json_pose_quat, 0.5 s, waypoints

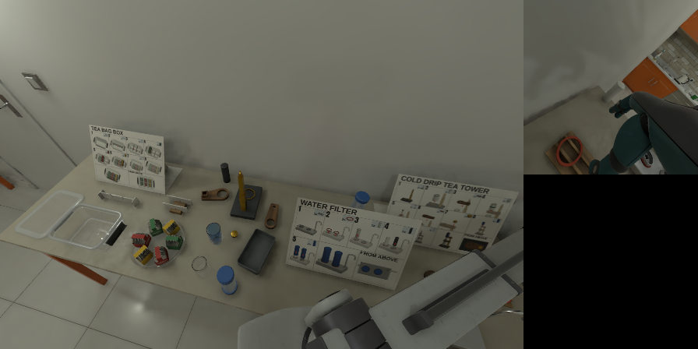R 196 -706 149, -1 1 -100, -100 5 1, 84, tips 15 -2 122, 24 97 121, 6 97 123, -9 31 78, -18 32 70. Base. Head -2 48. Camera 32 166 914, 67 -2 -74, -4 -100 0
{"arm": {"position": [0.196, -0.706, 0.149], "rotation": [0.000, -0.690, 0.724, 0.004], "gripper": 0.084, "thumb": [0.015, -0.002, 0.122], "index": [0.024, 0.097, 0.121], "middle": [0.006, 0.097, 0.123], "ring": [-0.009, 0.031, 0.078], "little": [-0.018, 0.032, 0.070]}, "base": [0.000, 0.000, 0.000], "head": [-0.035, 0.836]}

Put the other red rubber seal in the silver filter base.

{"arm": {"position": [0.212, -0.725, 0.086], "rotation": [0.002, -0.677, 0.736, 0.002], "gripper": 0.085, "index": [0.024, 0.096, 0.121], "ring": [-0.009, 0.031, 0.077], "little": [-0.019, 0.032, 0.070]}}
